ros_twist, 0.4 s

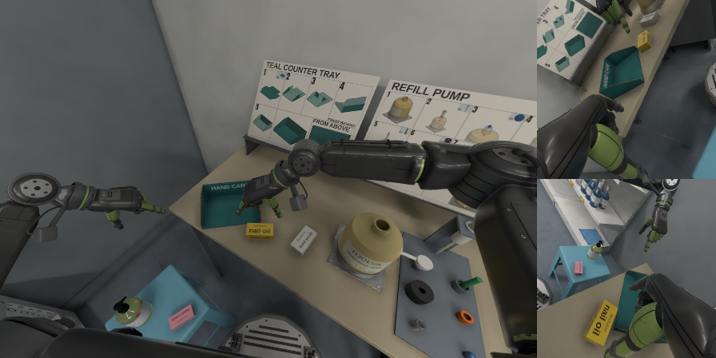R 384 80 911, 0 0 -100, -10 100 0, 72, tips 15 -12 123, 15 106 124, 7 44 74, -10 41 66, -22 39 59. L 343 432 874, 11 3 -99, -56 83 -4, 71, tips 15 12 123, 15 -106 124, 6 -43 74, -10 -40 67, -22 -39 60. Base. Head 8 45. Camera 102 14 1342, 70 10 -71, 14 -99 0

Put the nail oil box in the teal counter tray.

right_twist: {linear: {x: 0.000, y: 0.000, z: 0.000}, angular: {x: 0.00, y: 0.00, z: 0.00}}
right_gripper: {position: 0.071}
right_thumb: {thumb_x: 0.000, thumb_y: 0.000, thumb_z: 0.000}
right_index: {index_x: 0.000, index_y: 0.000, index_z: 0.000}
right_middle: {middle_x: 0.000, middle_y: 0.000, middle_z: 0.000}
right_ring: {ring_x: 0.000, ring_y: 0.000, ring_z: 0.000}
right_little: {little_x: 0.000, little_y: 0.000, little_z: 0.000}
left_twist: {linear: {x: -0.213, y: 0.063, z: -0.096}, angular: {x: -0.02, y: 0.07, z: 0.08}}
left_gripper: {position: 0.071}
left_thumb: {thumb_x: 0.000, thumb_y: 0.000, thumb_z: 0.000}
left_index: {index_x: 0.000, index_y: 0.000, index_z: 0.000}
left_middle: {middle_x: 0.000, middle_y: 0.000, middle_z: 0.000}
left_ring: {ring_x: 0.000, ring_y: 0.000, ring_z: 0.000}
left_little: {little_x: 0.000, little_y: 0.000, little_z: 0.000}
cmd_vel: {linear: {x: 0.000, y: 0.000}, angular: {z: 0.000}}
head: {pan: 0.00, tilt: 0.00}
